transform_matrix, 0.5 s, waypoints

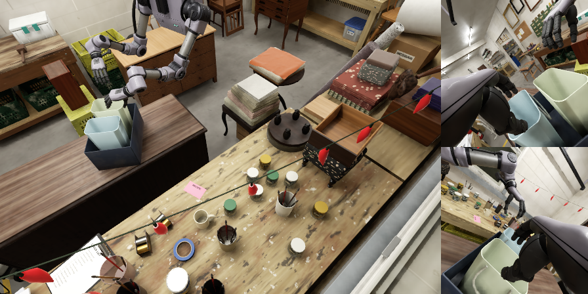R 526 -174 1315, 19 30 -94, 49 80 35, 60, tips 15 10 124, 24 84 125, 5 84 125, -14 85 122, -36 85 109. L 628 62 1313, 23 -30 -93, -57 73 -38, 59, tips 15 -9 124, 24 -84 126, 5 -84 125, -14 -84 122, -36 -84 109. Base. Camera 1049 1197 2220, -46 -41 -79, -62 79 -5
right matrix: -0.851 0.490 0.190 0.526 0.526 0.797 0.298 -0.174 -0.005 0.354 -0.935 1.315; gripper: 0.060; thumb: 0.015 0.010 0.124; index: 0.024 0.084 0.125; middle: 0.005 0.084 0.125; ring: -0.014 0.085 0.122; little: -0.036 0.085 0.109
left matrix: -0.792 -0.566 0.229 0.628 -0.611 0.733 -0.299 0.062 0.001 -0.377 -0.926 1.313; gripper: 0.059; thumb: 0.015 -0.009 0.124; index: 0.024 -0.084 0.126; middle: 0.005 -0.084 0.125; ring: -0.014 -0.084 0.122; little: -0.036 -0.084 0.109
base: 0.000 0.000 0.000

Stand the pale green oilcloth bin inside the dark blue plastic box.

done
